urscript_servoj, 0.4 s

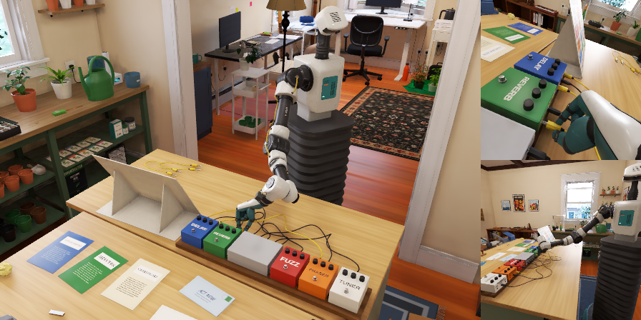R joints 31 30 50 -13 -95 136, 412 -629 48, 21 -28 -93, -85 -53 -3, 0, tips 14 35 124, 16 57 125, 6 44 63, -10 42 56, -22 42 51. Torso joints 430. Base. Camera 1556 -1202 1051, -79 39 -48, 44 90 0
servoj([0.5474, 0.5290, 0.8771, -0.2339, -1.6567, 2.3760])
rq_move(254)
set_thumb([0.014, 0.035, 0.124])
set_index([0.016, 0.057, 0.125])
set_middle([0.006, 0.044, 0.063])
set_ring([-0.010, 0.042, 0.056])
set_little([-0.022, 0.042, 0.051])
set_torso([0.430])
set_base([0.000, 0.000, 0.0000])

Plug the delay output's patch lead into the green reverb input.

servoj([0.5926, 0.5308, 0.7977, -0.2508, -1.6067, 2.3697])
rq_move(255)
set_thumb([0.019, 0.066, 0.109])
set_index([0.023, 0.025, 0.108])
set_middle([0.006, 0.045, 0.062])
set_ring([-0.011, 0.042, 0.056])
set_little([-0.021, 0.042, 0.051])
set_base([0.000, 0.000, -0.0001])
